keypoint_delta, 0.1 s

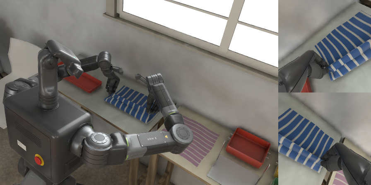R 115 920 964, -26 93 -27, 55 37 75, 0, tips 15 40 125, 20 51 126, 4 48 126, -12 47 121, -28 49 109. L -96 935 1113, -18 93 -33, -55 -37 -75, 0, tips 17 -40 125, 23 -52 126, 3 -44 124, -13 -47 122, -27 -49 110. Base. Camera 1757, 4 64 77, 100 -7 0

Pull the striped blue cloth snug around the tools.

R504501505497497495496498494t504530486i499482492m501490495r500500500l500500500 L505502505494497494494498494t502471486i497519491m501505497r500499500l500500500 B500500500
